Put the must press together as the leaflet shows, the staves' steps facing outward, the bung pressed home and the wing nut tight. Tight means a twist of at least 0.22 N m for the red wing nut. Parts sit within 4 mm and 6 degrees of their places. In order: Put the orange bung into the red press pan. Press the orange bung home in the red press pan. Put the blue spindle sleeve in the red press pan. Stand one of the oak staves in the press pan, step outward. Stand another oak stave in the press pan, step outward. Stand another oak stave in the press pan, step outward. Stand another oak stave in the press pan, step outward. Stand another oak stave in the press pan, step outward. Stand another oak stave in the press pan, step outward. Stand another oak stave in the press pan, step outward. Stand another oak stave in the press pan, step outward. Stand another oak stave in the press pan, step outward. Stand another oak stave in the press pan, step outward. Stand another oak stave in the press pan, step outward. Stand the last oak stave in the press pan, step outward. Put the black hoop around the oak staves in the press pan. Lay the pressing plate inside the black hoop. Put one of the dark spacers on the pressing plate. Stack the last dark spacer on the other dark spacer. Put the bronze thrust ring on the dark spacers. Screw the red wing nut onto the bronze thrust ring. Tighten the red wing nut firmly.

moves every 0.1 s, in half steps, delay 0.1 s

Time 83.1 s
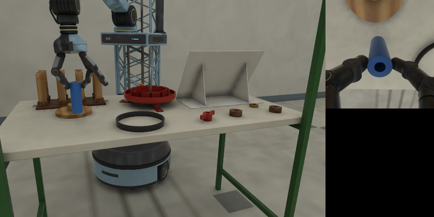C516 R422538479503600501594497535033t500470676i530601673m500527678r470605672e409413580

R576420586r500495502
R577424588
R580422589i500498501r500495502
R580422589r500495502
R577422588
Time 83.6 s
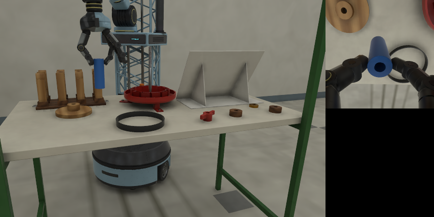C516 R440519501503600500594497535033t500470676i530595676m500527678r470599674e416386595

R576422586
R576422586
R578424587
R577424588
R578422587
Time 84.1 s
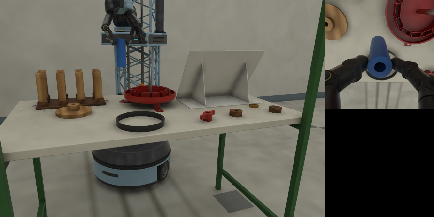C516 R459500522503600500594497535033t500470676i530595676m500527678r470595676e425367614

R576422586503500501500
R575426585
R565434574
R553448556
R535466537
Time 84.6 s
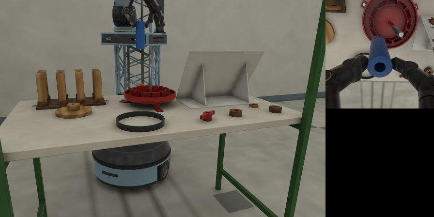C516 R477481544502600500594498535033t500470676i530595677m500527678r470595676e432354634

hold
R503496505
hold
hold
R516500516502500499500
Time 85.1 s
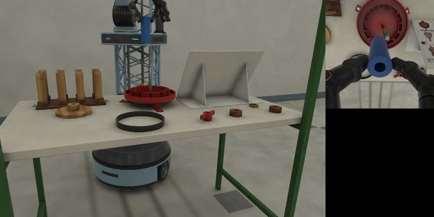C516 R481477548503600501594497535033t500470676i530595677m500527678r470595676e434352638

R529504529
R529508529
R516514516499500498500
R503520505
R498524501
